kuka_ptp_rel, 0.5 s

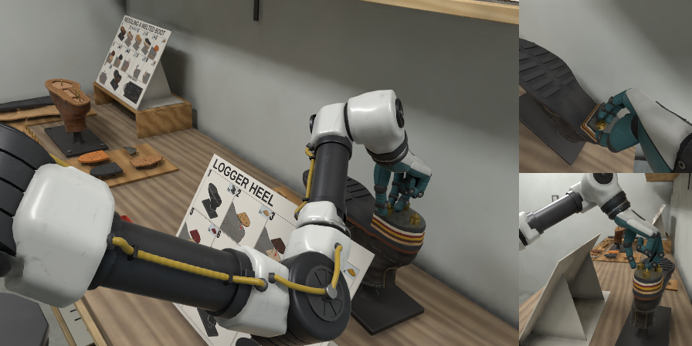R joints 30 48 85 24 -86 34, 497 -593 237, -1 -1 -100, 74 -68 0, 20, tips 15 28 124, 24 64 125, 6 63 124, -10 43 57, -22 41 51. Torso joints 405. Base. Camera -270 -427 658, 89 9 -44, 12 -99 4

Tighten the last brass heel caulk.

PTP_REL {A1 7.43, A2 5.99, A3 -13.90, A4 34.98, A5 2.55, A6 -55.44}
GRIP(20.9)
SET_middle({middle_x 0.0, middle_y 0.6, middle_z 1.0})
SET_ring({ring_x 0.1, ring_y -1.7, ring_z 5.2})
SET_little({little_x 0.1, little_y -1.1, little_z 4.1})
